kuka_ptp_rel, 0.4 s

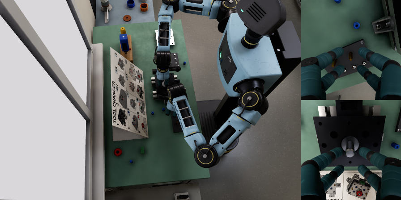R joints 88 29 -102 111 84 -79 -8, 393 -54 945, 0 0 -100, -1 100 0, 26, tips 19 -21 131, 19 21 131, -19 21 131, -19 -21 131. L joints 56 43 -76 124 -116 95 -36, 351 112 919, 0 0 -100, -40 -91 0, 24, tips 19 20 131, 19 -20 131, -19 -20 131, -19 20 131. Torso joints 754. Base. Camera 482 577 2106, -1 -41 -91, -100 8 -2

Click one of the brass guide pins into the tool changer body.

R: PTP_REL {A1 1.41, A2 0.29, A3 1.57, A4 0.76, A5 1.87, A6 -1.70, A7 0.10}
R: GRIP(26.1)
L: GRIP(24.0)
